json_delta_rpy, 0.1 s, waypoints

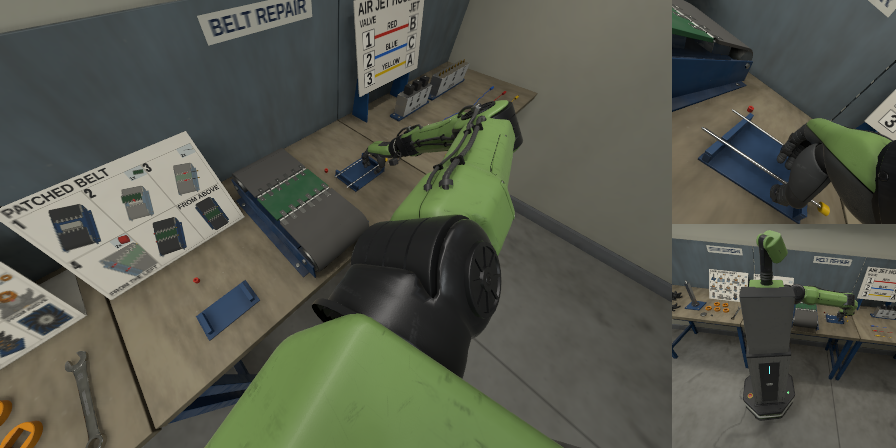R 347 -689 42, 13 -3 -99, 96 -23 14, 30, tips 15 24 124, 23 70 125, 6 69 126, -10 40 66. Base. Head -56 56. Camera 89 -58 642, 31 -46 -83, -83 -56 0

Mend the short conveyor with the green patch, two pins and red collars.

{"arm": {"position": {"x": 0.6, "y": -1.3, "z": -10.7}, "rotation": {"roll": 0.6, "pitch": 0.3, "yaw": -0.3}, "grip": 0.31, "thumb": {"thumb_x": 0.1, "thumb_y": 0.0, "thumb_z": 0.0}, "index": {"index_x": 0.0, "index_y": 0.2, "index_z": 0.0}, "middle": {"middle_x": 0.0, "middle_y": -0.1, "middle_z": 0.0}, "ring": {"ring_x": 0.7, "ring_y": 0.0, "ring_z": -0.4}}, "base": {"forward": 0.0, "left": 0.0, "turn_left": 0.1}, "head": {"pan": 0.3, "tilt": 0.0}}
